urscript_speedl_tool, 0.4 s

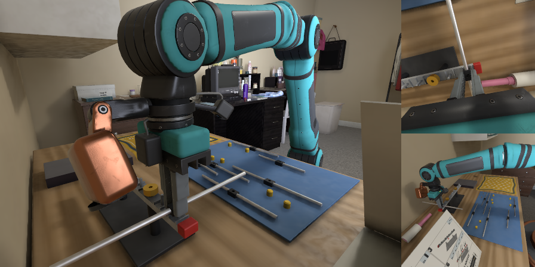R -43 185 277, 0 100 0, 65 0 -76, 15. Base. Camera 303, -1 27 96, 100 3 0

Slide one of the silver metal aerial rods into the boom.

speedl(in_tool([0.001, -0.003, 0.015, 0.00, 0.00, 0.00]), a=5)
rq_move(255)
set_base([0.000, 0.000, 0.000])
